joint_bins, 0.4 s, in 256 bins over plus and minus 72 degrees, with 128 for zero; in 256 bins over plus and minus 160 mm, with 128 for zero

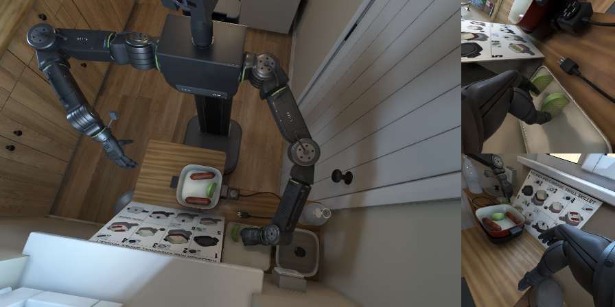R joints 110 91 -119 133 95 -41 22, 382 -227 195, -17 38 -91, 91 41 0, 81, tips 13 -10 103, 18 89 104, 3 89 105, -10 90 102, -24 88 86. L joints 78 39 -100 52 125 -57 -96, 621 278 47, 21 14 -97, -1 99 14, 27, tips 12 -12 105, 12 -67 106, 5 -36 62, -8 -34 56, -18 -33 50. Torso joints 761. Base. Camera 581 132 1007, -30 1 -95, -15 99 6

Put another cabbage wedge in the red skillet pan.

128 128 128 128 128 128 128 255 128 128 128 128 128 128 128 128 128 128 128 128 128 128 128 124 126 130 123 128 129 125 85 128 128 128 128 128 128 128 128 128 128 128 128 128 128 128 128 128 128 128
